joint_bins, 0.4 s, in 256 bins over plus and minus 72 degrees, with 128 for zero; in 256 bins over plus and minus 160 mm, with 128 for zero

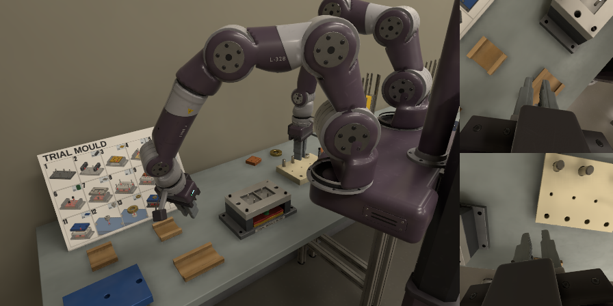R joints -4 19 45 104 3 12 -4, 361 -164 127, -1 1 -100, 9 -100 -1, 18. L joints 37 18 62 68 33 46 -136, 393 335 148, 12 -39 -91, -96 -30 0, 14. Torso joints 857. Base. Camera -158 729 644, 63 -64 -44, -73 -68 -5

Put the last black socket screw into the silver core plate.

156 131 127 123 129 131 82 49 128 128 128 128 128 128 128 39 128 128 128 128
